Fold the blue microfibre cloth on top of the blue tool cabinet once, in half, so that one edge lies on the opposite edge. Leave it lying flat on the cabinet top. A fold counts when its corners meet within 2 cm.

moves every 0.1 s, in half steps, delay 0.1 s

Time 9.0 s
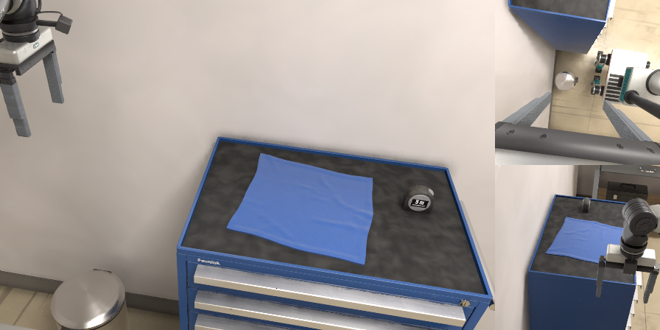C537 R401630453500600500485500401128e410579368

hold
R513504498500498500500
R534508492500494497495
R568516487502490496500
R597522480502486493497
R619526476503482490500
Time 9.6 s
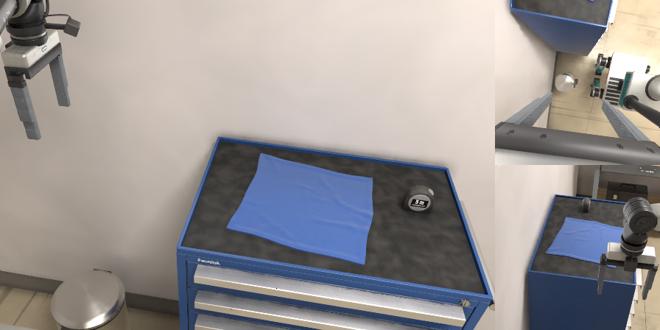C537 R407631452501600501488501401120e411578366

R630530473503482490497
R634530473503480490500
R636530471503480490497
R636530471503480490500
R634530473502480489496
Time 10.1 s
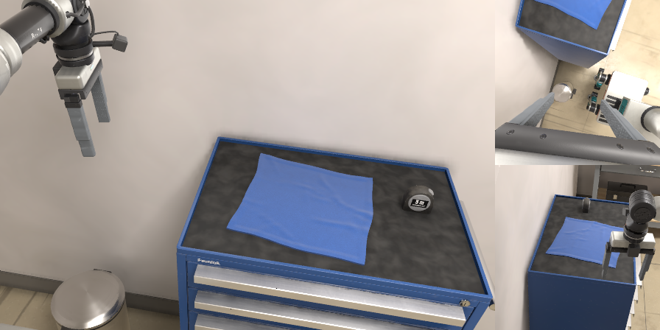C537 R433637447507600503502503400114e414576359

R634532473502480489500
R634532473502480489497
R634530473503480490500
R634530473503480490497
R634530473503482490500
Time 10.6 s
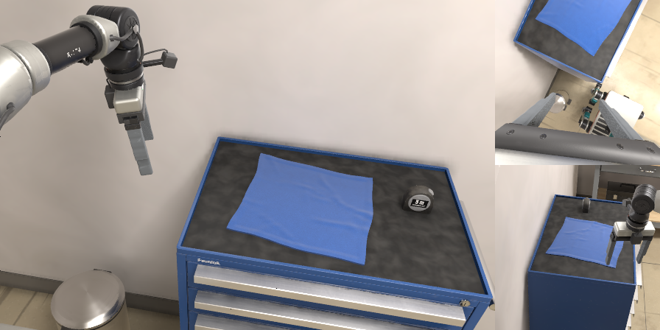C537 R460643441513599506516504401104e418576355

R634530473504482489497
R634530473504480489500
R634530473504480489497
R633530474502480489500
R635530474502480489497
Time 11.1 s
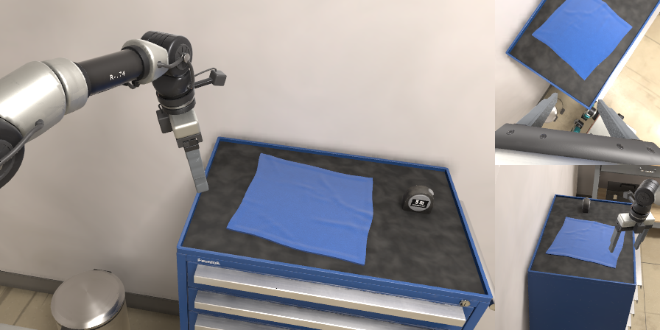C537 R487650436518598511530505405098e425578354

R634530473502480489500
R635532474504480489497
R634530473504480489500
R633530474504480489496
R633530474503482490500
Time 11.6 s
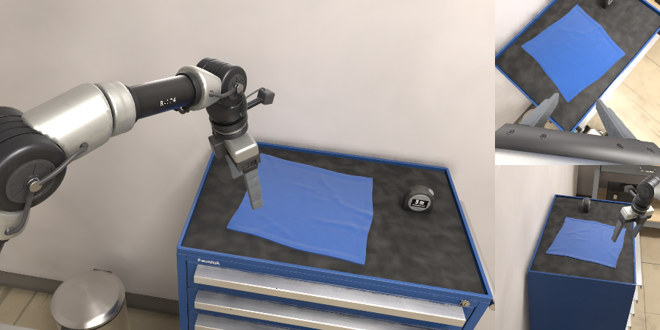C537 R514656431523596516544504410088e437582355

R633530474503482490497
R634532473503482490500
R634532473504480489497
R635530474503480488500
R634530475503480488497
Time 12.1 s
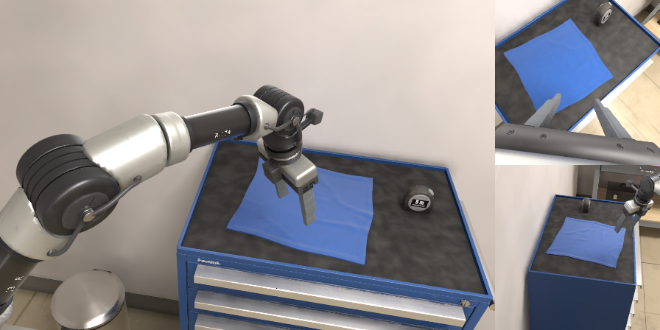C537 R540662426526594521556503417082e452591355

R632530477503480488500
R633532474504480489500
R619540476503484490500
R602554479502488493500
R575562484
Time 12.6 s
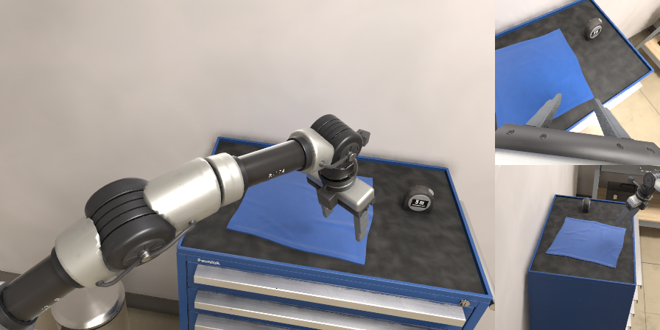C537 R566669421529592527566501425079e469608356

R556566488
R538556491
R526544495500500497500
R516528498
hold
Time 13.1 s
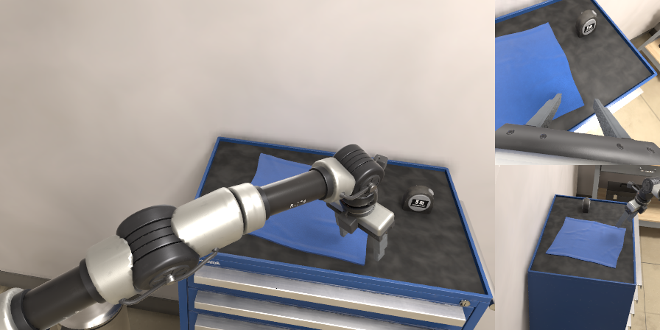C537 R576680419530591528568500427079e477622359

hold
hold
hold
R500502500500500500460
R500506500500500500460
R500510500500500500460
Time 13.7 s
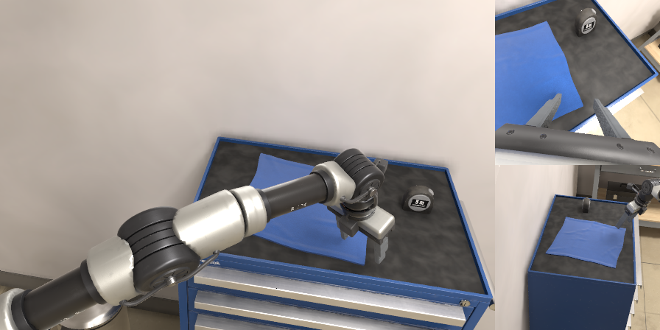C537 R577681419530591528568500427072e477622358

R502514499500500500479
R502514499
R503516500
R501516502
R501516502
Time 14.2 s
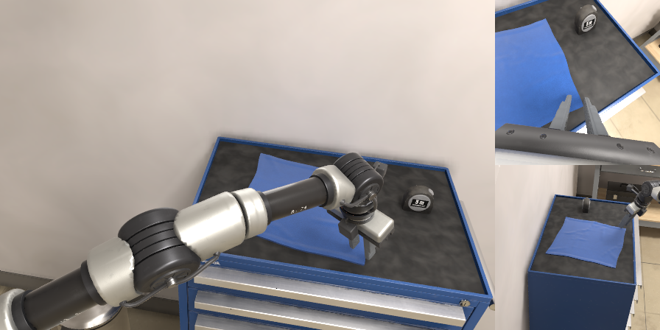C537 R577684418530591528568500427030e477623358

R501516502
R502514499
R502516499
R502514499
R501516502
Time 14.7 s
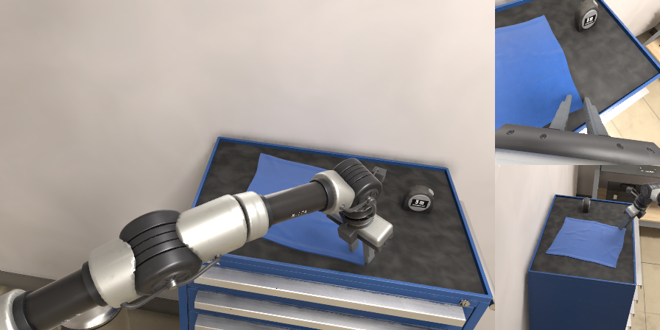C537 R577687419530591528568500427030e478623358

R501516502
R500516500
R500518500
R500500500
hold
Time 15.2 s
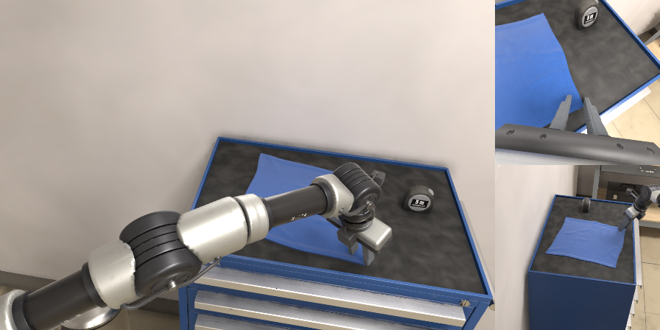C537 R577689419530591528568500427030e478623358

hold
hold
hold
hold
R498504501498500501495
R497506502498500501490
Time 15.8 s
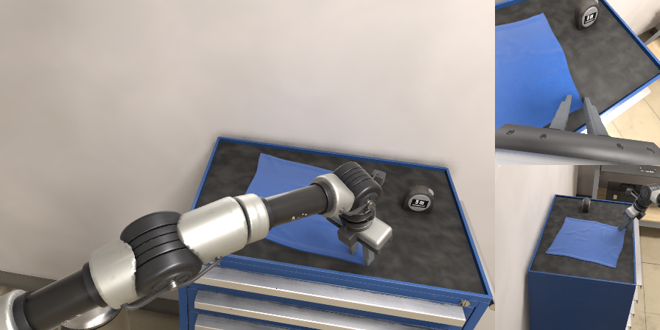C537 R577688419530591528568500427030e478624358

R496506505500500500492
R495506506500500500490
R495506506
R495506506500500500497
R493504508
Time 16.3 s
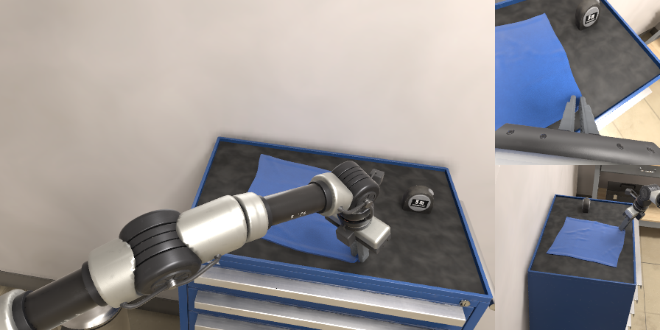C537 R577689419530591528568500427010e478623358

R495506506500500500495
R493506508
R495506506
R495506506
hold
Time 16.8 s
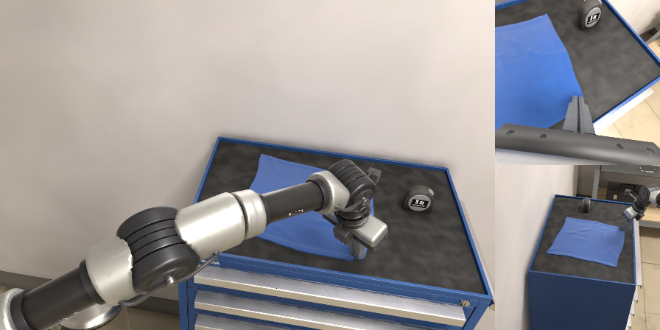C537 R576688420531591528568499427002e477622358

hold
hold
hold
R494486502496492501500
R488466504490486497500
R478438507484476492500
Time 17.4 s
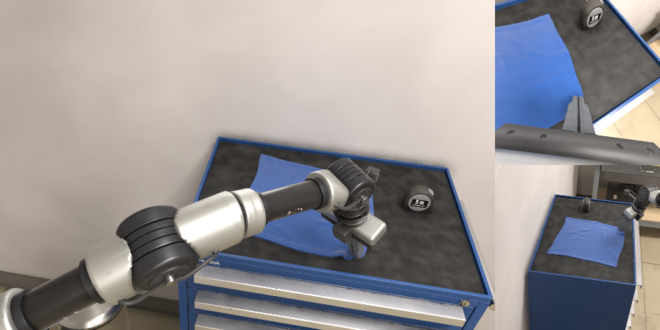C537 R575688421530591527569499428002e477622358

R466416511480472487500
R452408516479468486500
R440410520478466484500
R431418521478466484500
R421428524478466484500
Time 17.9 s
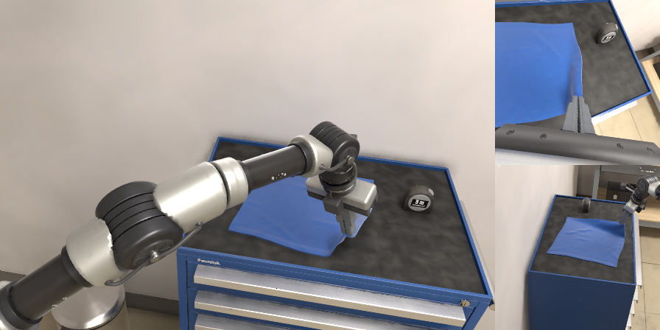C537 R567672424533592521581483444002e471613360

R413440527478466487500
R406450528478466487500
R403462530478466487500
R398474531478466484500
R397490532478466484500
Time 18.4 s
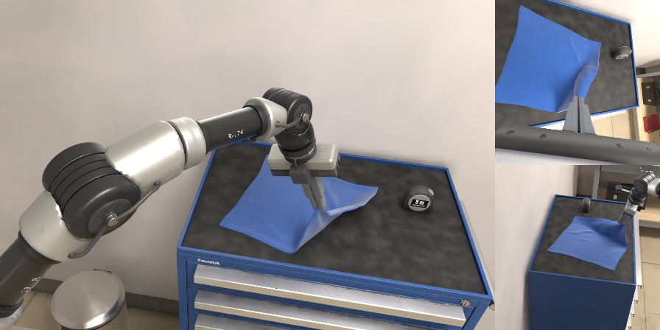C537 R549661429539591516589468468001e457597359

R397502532479468486500
R401514531479468486500
R411522528480470487500
R425526523482474489500
R442526519487480492500
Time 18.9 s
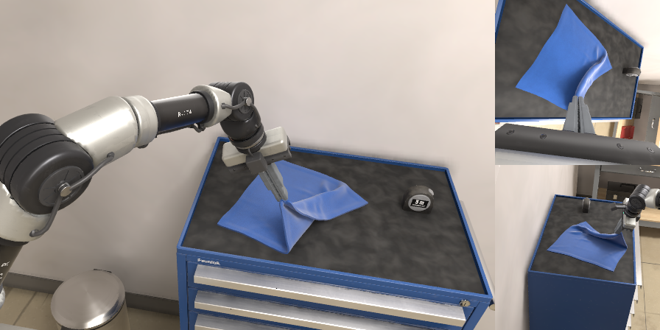C537 R529662435545588513589455494001e443587359

R463520510491486494500
hold
hold
hold
hold
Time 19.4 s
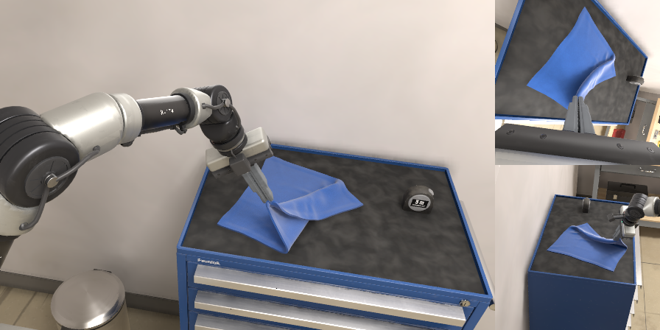C537 R523665437547587512588452503001e439584359

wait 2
R479510508498494497500
R456524515492486493500
R432542523487478490500
R423556524486476488500
R427568522488482491500
R437572519
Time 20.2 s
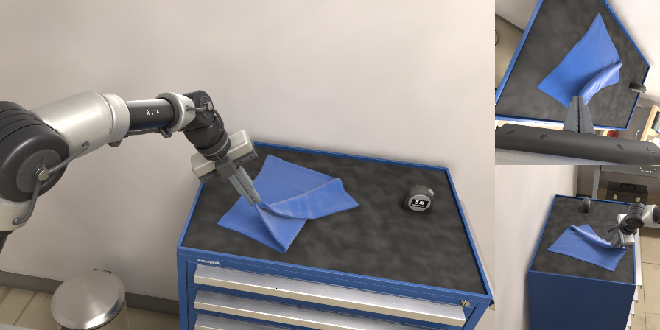C537 R515670440550586512585448514001e435583360

R455564513
R470552510
R484538505
R490528503
R494518502
